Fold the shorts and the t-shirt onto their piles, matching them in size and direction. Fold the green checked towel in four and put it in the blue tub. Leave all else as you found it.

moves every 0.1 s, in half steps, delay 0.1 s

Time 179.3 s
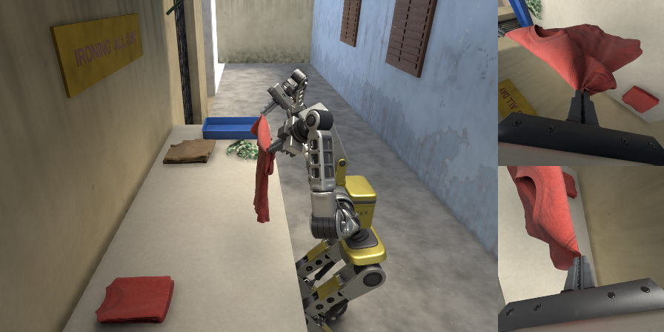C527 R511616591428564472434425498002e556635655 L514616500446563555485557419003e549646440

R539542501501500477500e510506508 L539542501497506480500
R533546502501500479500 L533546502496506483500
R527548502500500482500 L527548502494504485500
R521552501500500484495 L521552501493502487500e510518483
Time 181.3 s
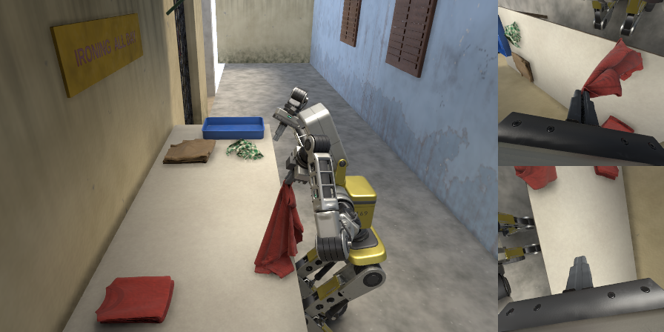C527 R523646592453584473413450497000e556645663 L526646501469582548495549413003e551658432

R450518498 L450518498492498510500
R442524498 L441524496492496510500
R436526499 L436526497492494510500e492508500
R434528498499500502500 L434526498492494510500e490506502
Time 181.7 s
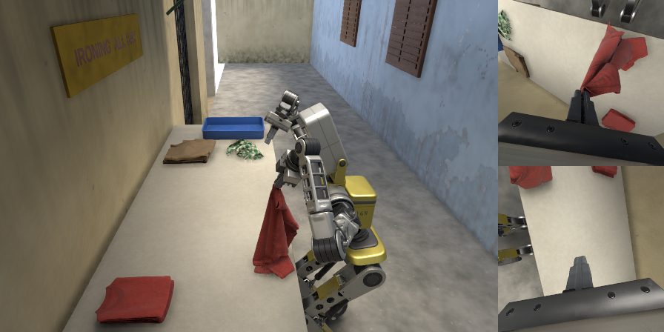C527 R511650591453584473413451497000e551647663 L515650500462582543494544410003e548660432

R434530498499500504500 L434528498492496508500e488508503
R434530498499500504500 L434530498492498508500
R434530498499500506500 L436530497492498508500
R436530497500500508500 L436530497494496508500
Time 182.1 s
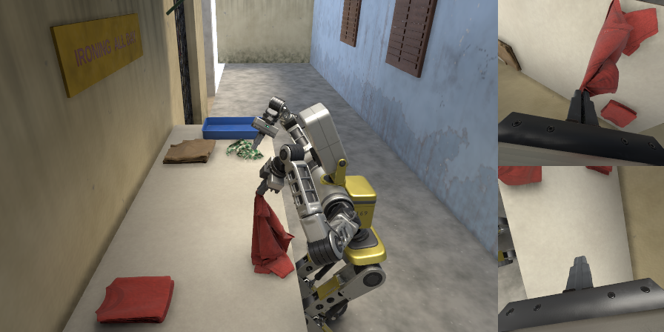C527 R496657591451583472414448497000e546650662 L500657499456582536494538408003e545662433

R436530497499500506500 L436530499494496508500
R436532499499500506500e485510496 L436534499493496506500
R438536499500500508500 L436536499493496506500
R440538498 L440536498493498506500
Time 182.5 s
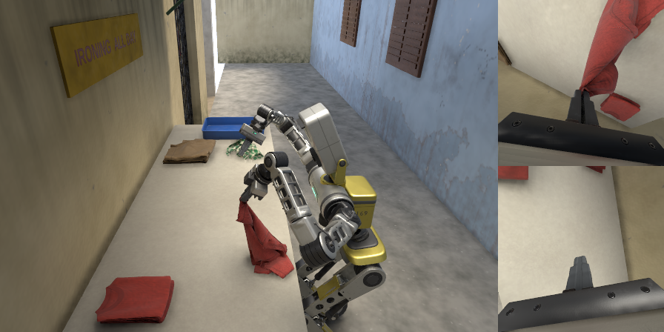C527 R482664590447580472417444497000e542653662 L485664499451582531495533406003e540665435

R442540498499500504500 L441538496493498506500
R444544497501500504500 L442544498493498506500
R446546499 L446546499495498505500
R448548498 L448548498495498503500
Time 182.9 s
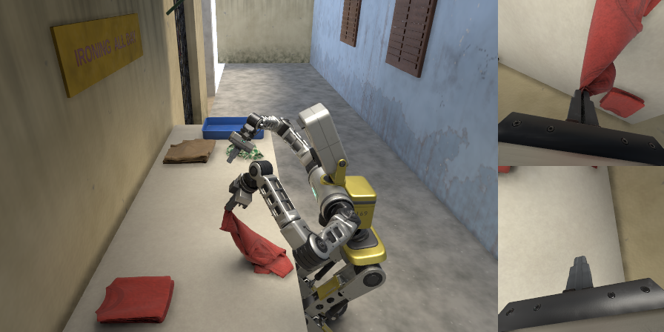C527 R469673590445578472419442497000e537657660 L472673499448581526495527404003e537669436

R450550498 L450550498495498503500e489512505
R452552497 L452552499495498503500
R452554499 L454552499495498503500
R452556499e482516492 L454556499494498501500
